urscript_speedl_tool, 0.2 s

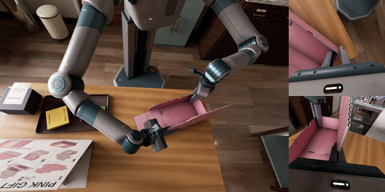R 222 636 134, 82 49 29, 33 0 -94, 2. L 349 650 318, 3 100 -2, 40 0 92, 26. Base. Camera 1482, 10 90 44, 99 -11 0

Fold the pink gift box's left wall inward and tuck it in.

speedl(in_tool([0.001, -0.002, -0.001, 0.00, 0.00, 0.00]), a=5) # right
rq_move(253) # right
speedl(in_tool([0.000, 0.003, -0.026, 0.05, 0.06, 0.68]), a=5) # left
rq_move(205) # left
set_base([0.000, 0.000, 0.00])
